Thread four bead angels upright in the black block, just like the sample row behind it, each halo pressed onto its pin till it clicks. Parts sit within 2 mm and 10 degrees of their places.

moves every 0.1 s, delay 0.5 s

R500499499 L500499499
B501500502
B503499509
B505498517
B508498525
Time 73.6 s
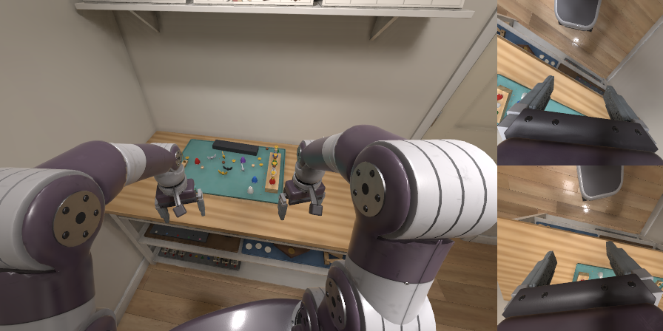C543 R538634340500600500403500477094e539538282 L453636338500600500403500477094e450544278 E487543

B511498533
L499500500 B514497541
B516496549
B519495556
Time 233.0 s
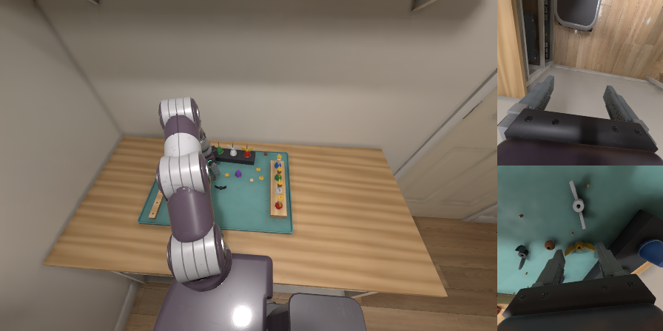C552 R460695396518598508457501590061e459583350 L384634217500600500493500400094e440542196 E414552

hold
R501499499501500500497
R501499499
R501499499500500500497
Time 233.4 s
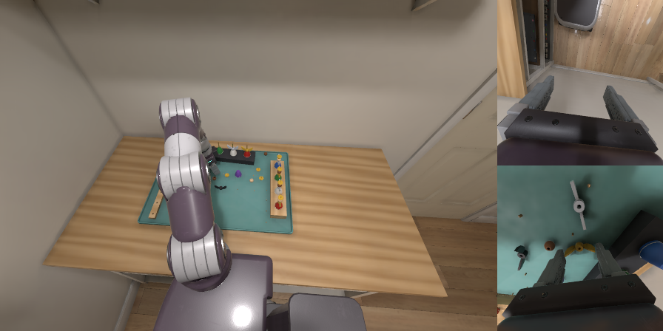C552 R460695396518598508456501590058e459583350 L384634217500600500493500400094e440542196 E414552

hold
hold
hold
R500494499
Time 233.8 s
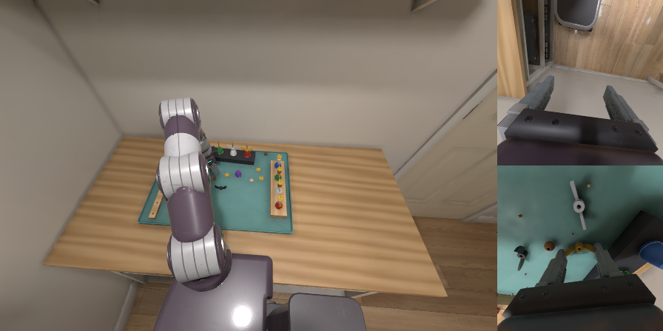C552 R460695396518598509456500590053e459583350 L384634217500600500493500400094e440542196 E414552

R500490499
R500487499
R500484499
R501481499500498500500
R501479499500494500500
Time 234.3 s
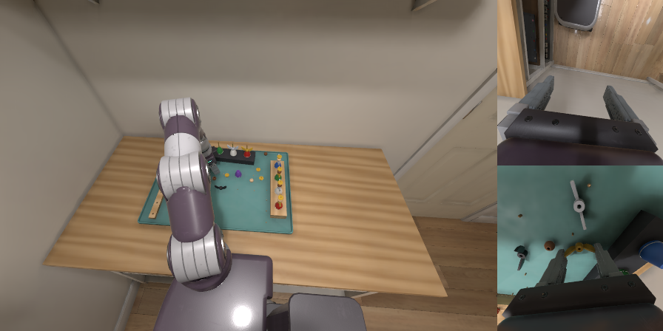C552 R460695396519598508456501590053e459582350 L384634217500600500493500400094e440542196 E414552

R500477499500490500500
R500476500500487500500
R500476500500485500500
R500477499500485500500
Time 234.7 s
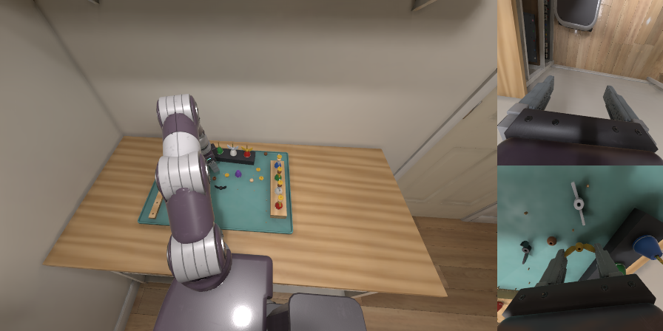C552 R460688396518598509456500590053e459577348 L384634217500600500493500400094e440542196 E414552

R500479500500485500500
R500480501500484500500
R500481502500484500500
R501481505500485500500
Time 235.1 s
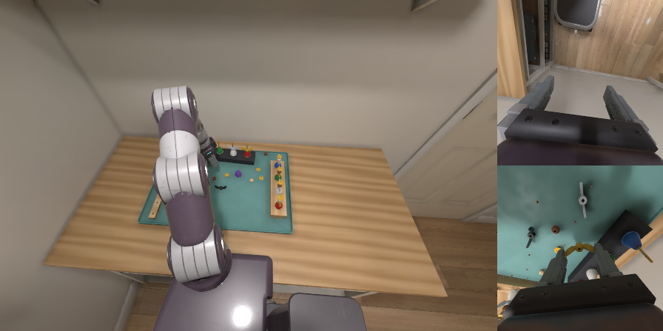C552 R460679396517598512441500581053e460569343 L384634217500600500493500400094e440542196 E414552

R502483508500485500500
R503485510500485500500
R504487513500485500500
R505490516500484500500
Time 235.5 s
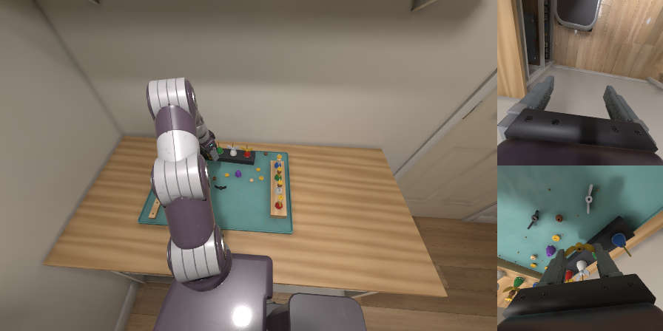C552 R459670397513598516423500564053e462563339 L384634217500600500493500400094e440542196 E414552

R506493519500484500500
R506495522500485500500
R506497522500488500500
R506499521501490500500
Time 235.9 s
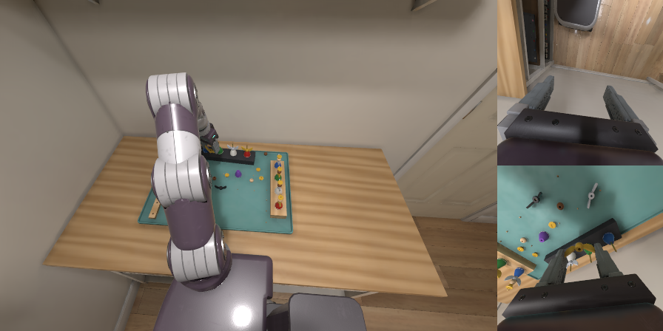C552 R460663401509598519410500544053e464561339 L384634217500600500493500400094e440542196 E414552

R505502518
R505506514
R504508509
R503509504
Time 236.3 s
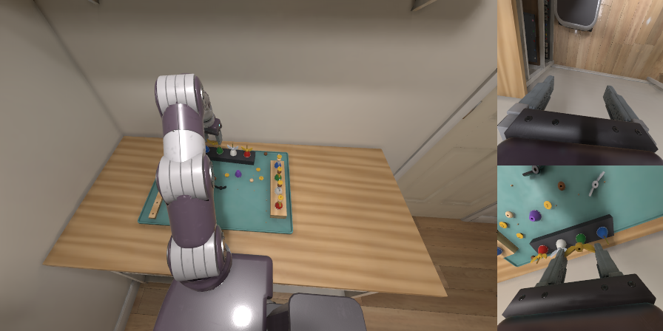C552 R462660410504598520402500522053e467565343 L384634217500600500493500400094e440542196 E414552

R502508501
R500505500
hold
R500499499
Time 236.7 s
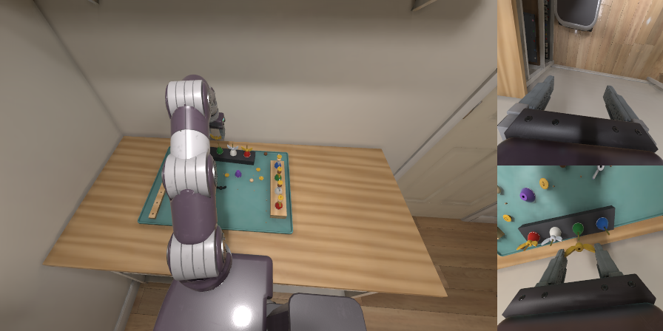C552 R464662418503598520401500515053e468571347 L384634217500600500493500400094e440542196 E414552

hold
R501499499
hold
R500499499500499500500
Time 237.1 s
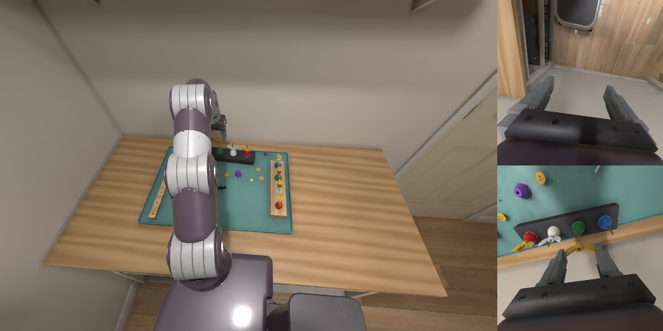C552 R465666419503598521401500515053e468572348 L384634217500600500493500400094e440542196 E414552

hold
R500500498
R501501498
R501501498
R500502498
R500503499
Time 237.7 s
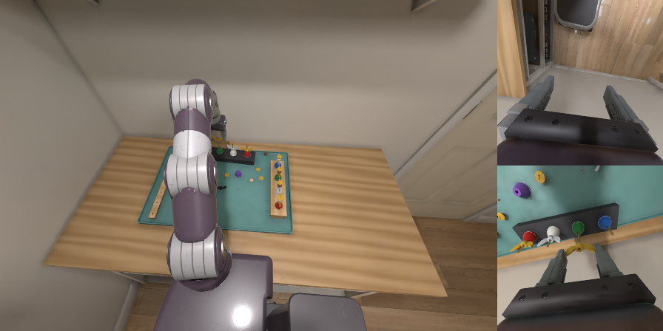C552 R465666419503598521401500514053e468573348 L384634217500600500493500400094e440542196 E414552

R500504499
R500503499
R500503499
R501503499
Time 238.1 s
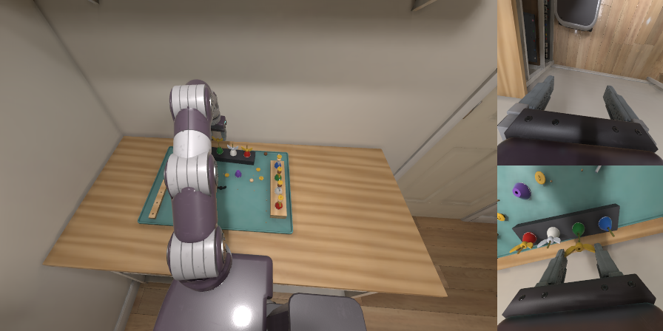C552 R465667419503598521401500514053e468573348 L384634217500600500493500400094e440542196 E414552

R501504499
R501505499
R501505498
R501504498
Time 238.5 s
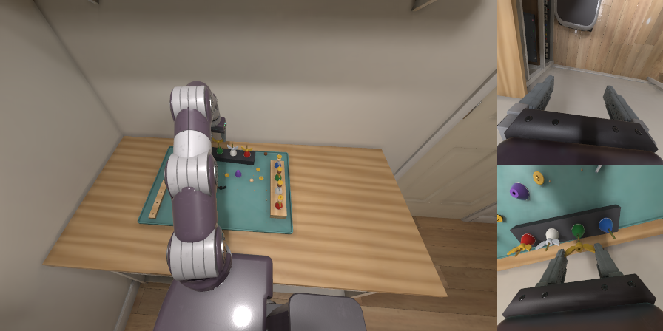C552 R465669419503598521401500514053e468574349 L384634217500600500493500400094e440542196 E414552

R500503499
R500504499
R500504499
R501504499
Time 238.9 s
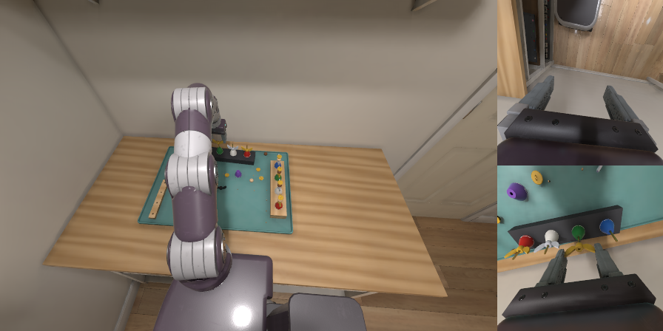C552 R465671419503598521401500514053e468575350 L384634217500600500493500400094e440542196 E414552

R501505499
R501505499
R500504499
R500504499
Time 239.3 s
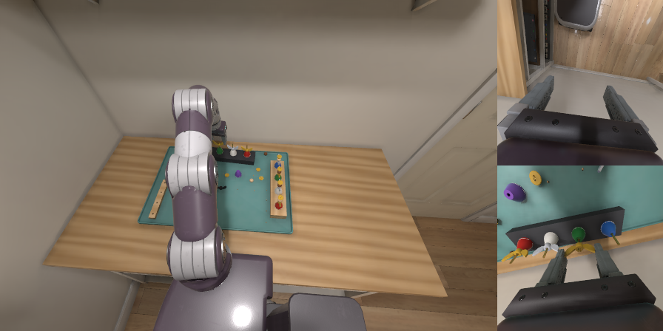C552 R465674419503598521401500514053e468577350 L384634217500600500493500400094e440542196 E414552

R500503499
R500502499
R501501499
R501501499
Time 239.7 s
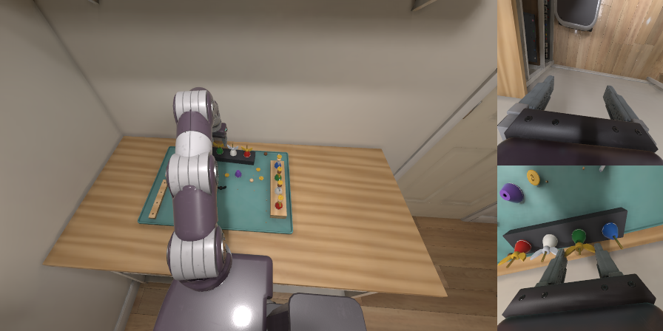C552 R465676419503598521401500514053e468578351 L384634217500600500493500400094e440542196 E414552

hold
hold
hold
R501499499500500500505
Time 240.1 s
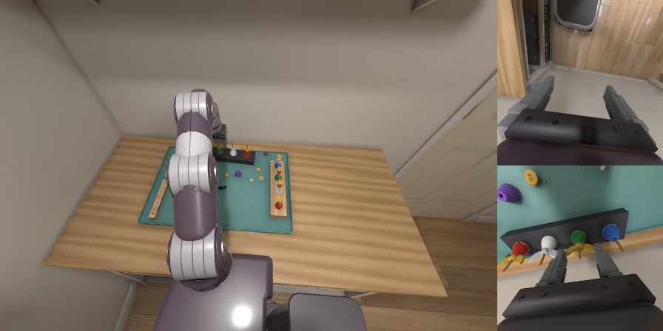C552 R465678419503598521401500514053e468579352 L384634217500600500493500400094e440542196 E414552

hold
R500499499
hold
hold
hold
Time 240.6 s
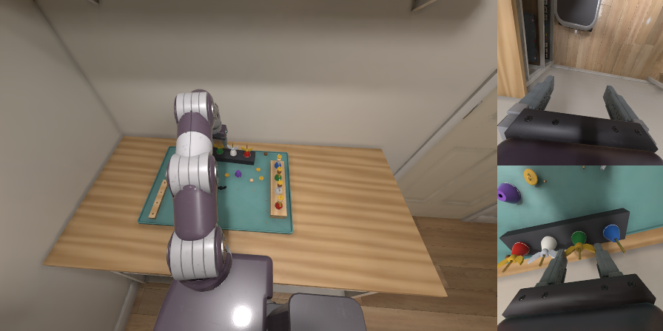C552 R465678419503598521401500514057e468579352 L384634217500600500493500400094e440542196 E414552

R500495499
R500491499
R499487499
R499484499
R500482498
R500481496500500500505
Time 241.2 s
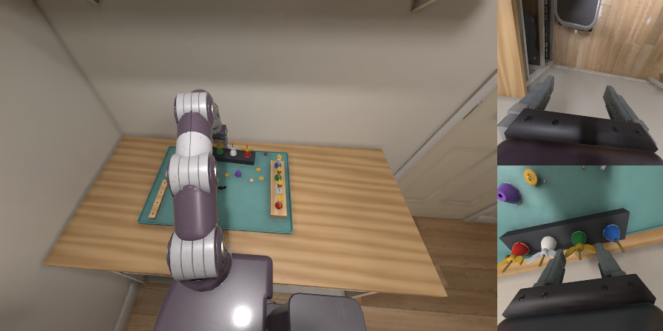C552 R465678419503598521401500514058e468579352 L384634217500600500493500400094e440542196 E414552

R495480492500497500500
R489483487500493500500
R484491482500489500500
R481499479500486500500
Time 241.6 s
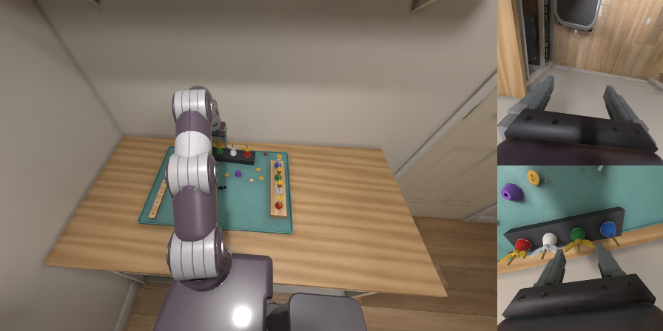C552 R464672419503598521401500514058e468575350 L384634217500600500493500400094e440542196 E414552

R480504478499485500500
R482505478499485500504
R483504478500485500500
R483503479500484500500
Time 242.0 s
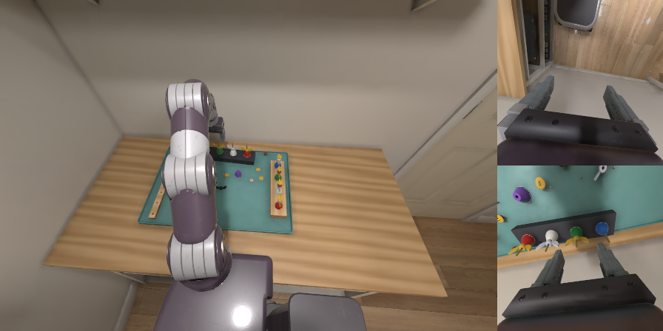C552 R461665415501598522400500507063e466568345 L384634217500600500493500400094e440542196 E414552

R482505478499484500497
R482507479499485501500
R484512480500486501500
R487518483500487500500
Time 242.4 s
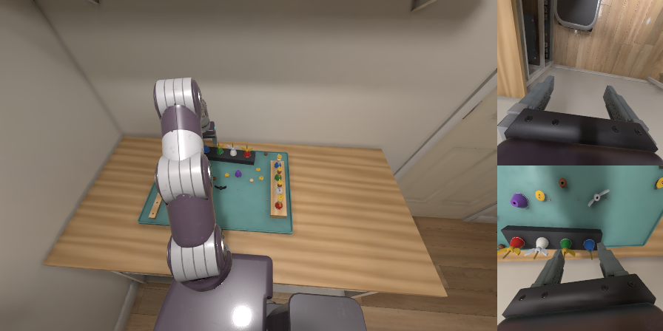C552 R452667405497598521401500484067e463564341 L384634217500600500493500400094e440542196 E414552

R490520488500489500500
R495521492500492500500
R498520495
R499518497
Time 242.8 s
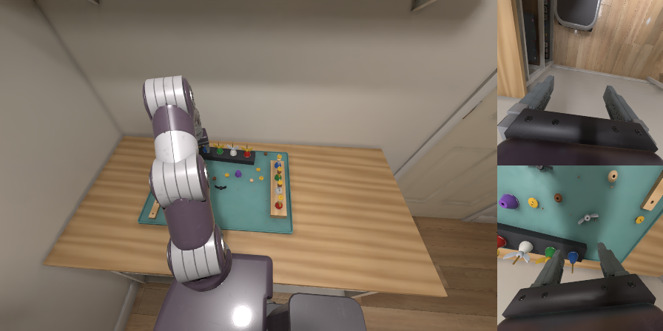C552 R444670396492598520408500461064e460563339 L384634217500600500493500400094e440542196 E414552

R500515499500500501500
R501512500
R501508499500500500500
R501505499
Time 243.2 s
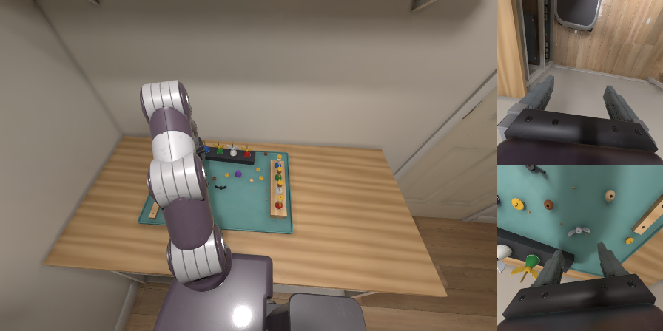C552 R441680392490598518415501448064e458568341 L384634217500600500493500400094e440542196 E414552

R500502499
hold
hold
hold
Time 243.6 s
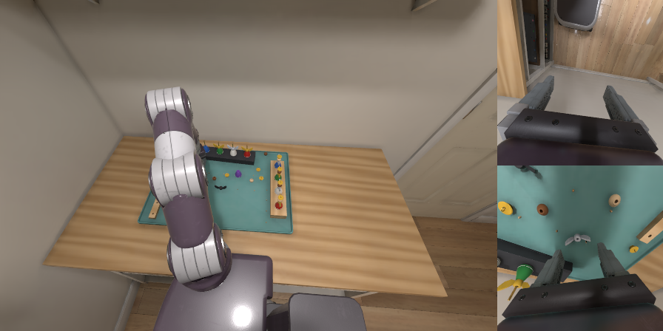C552 R440687391489598518415500448064e457573344 L384634217500600500493500400094e440542196 E414552

hold
hold
hold
hold
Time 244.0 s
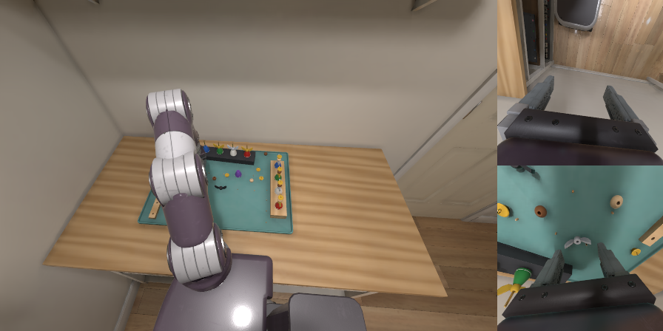C552 R440688391489598518415500448064e457573344 L384634217500600500493500400094e440542196 E414552

R502501500
R502505500
R502507501
R502508501
R502508500
R501507499
R501506499
R501504499
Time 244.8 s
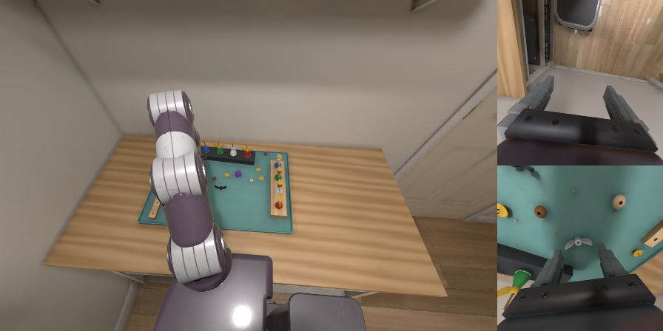C552 R441690392489598518415500448064e457575345 L384634217500600500493500400094e440542196 E414552

R501501499
hold
R501499499
R501499499500500500497
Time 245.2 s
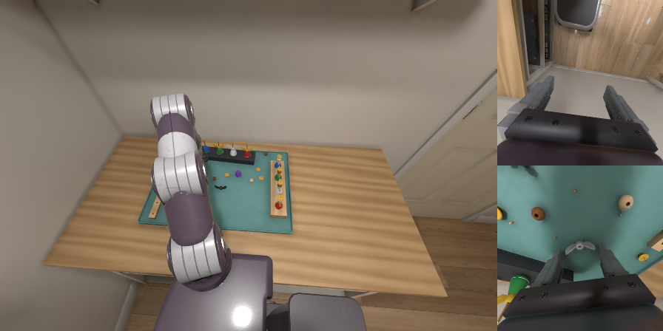C552 R441694392489598518415500448064e457578347 L384634217500600500493500400094e440542196 E414552

hold
hold
R500499499500500500497
hold
R501498499500500500497
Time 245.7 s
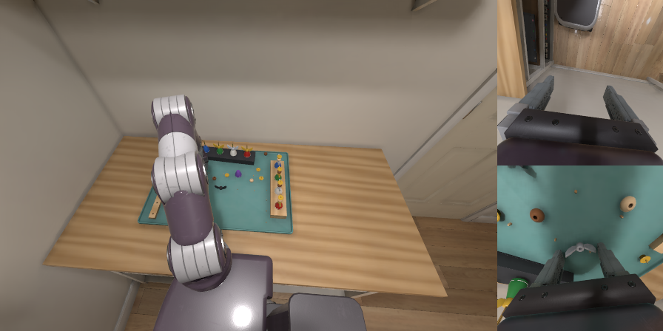C552 R441695392489598518415500448063e457579347 L384634217500600500493500400094e440542196 E414552

hold
R501499499500500500497
hold
R500499499500500500497
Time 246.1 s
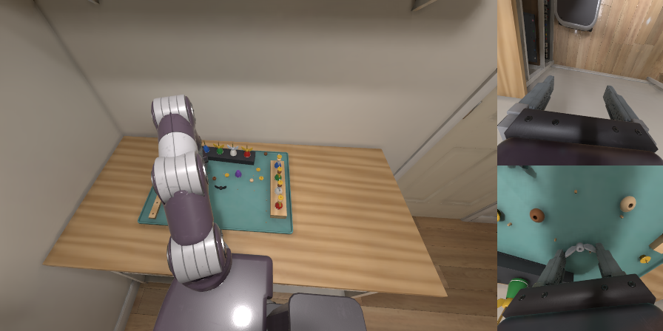C552 R441695392489598518415500448058e457579347 L384634217500600500493500400094e440542196 E414552

hold
hold
hold
hold
R501495499
